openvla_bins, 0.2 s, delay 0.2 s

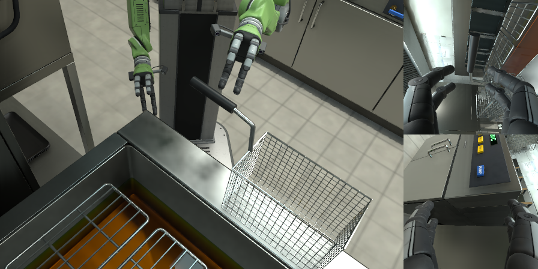R -191 -110 1232, 16 90 -40, -2 -40 -91, 126, tips 18 -74 147, 18 74 147, -18 74 147, -18 -74 147. L 70 -129 768, -29 75 -59, -18 56 81, 58, tips 18 37 146, 18 -37 147, -18 -37 147, -18 37 147. Camera 1694, 9 -62 -78

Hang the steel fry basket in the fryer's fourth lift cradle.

128 128 128 128 128 128 255 128 128 128 128 128 128 128 128 128 128 128 128 126 134 123 127 132 131 86 128 126 129 128 127 129 128 127 129 128 129 129
